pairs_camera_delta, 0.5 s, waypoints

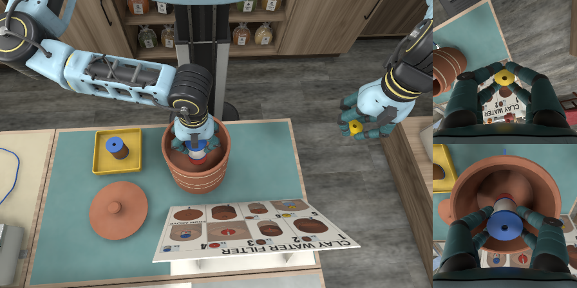R -50 -2 636, -3 40 92, 100 -5 5, 35, tips 19 -25 130, 19 26 131, -19 26 131, -19 -25 131. L 290 -37 537, -3 40 92, 95 30 -10, 4, tips 20 8 129, 19 -12 130, -19 -13 130, -19 11 130. Base. Camera 818, 3 -40 -92

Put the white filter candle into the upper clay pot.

R: position x=-1 y=+6 z=+14 rotation rx=+0.0 ry=+0.0 rz=+0.0 grip=-15 thumb thumb_x=-1 thumb_y=+13 thumb_z=-3 index index_x=+1 index_y=-23 index_z=-8 middle middle_x=+1 middle_y=-24 middle_z=-9 ring ring_x=+1 ring_y=+24 ring_z=-9 | L: position x=+0 y=+0 z=+0 grip=-4 thumb thumb_x=-1 thumb_y=-7 thumb_z=-3 index index_x=+0 index_y=+12 index_z=-6 middle middle_x=+0 middle_y=+14 middle_z=-6 ring ring_x=+0 ring_y=-14 ring_z=-7 | base forward=+0 left=+0 turn_left=+0.0
